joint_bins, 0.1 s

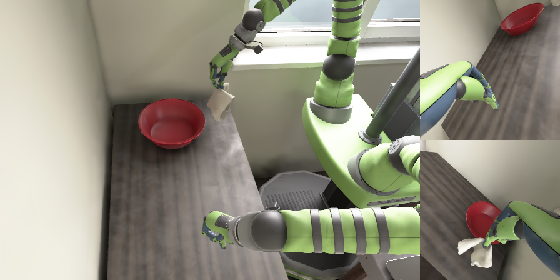R joints -55 10 -50 124 -17 15 1, 553 -194 1028, 1 0 -100, 97 26 1, 0, tips 15 33 146, 15 48 143, 6 34 70. L joints 54 40 55 93 -30 40 -43, 663 357 939, 0 0 -100, -70 72 0, 4, tips 17 -27 146, 15 -59 144, 6 -34 82. Torso joints 432. Camera 802 678 1703, -18 -66 -73, -98 18 7

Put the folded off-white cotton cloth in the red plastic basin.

138 134 137 127 134 123 124 0 128 128 128 128 128 128 128 128 128 128 128 128 128 128 128 128 9 128 128 128 128 128 128 128 128 128 128
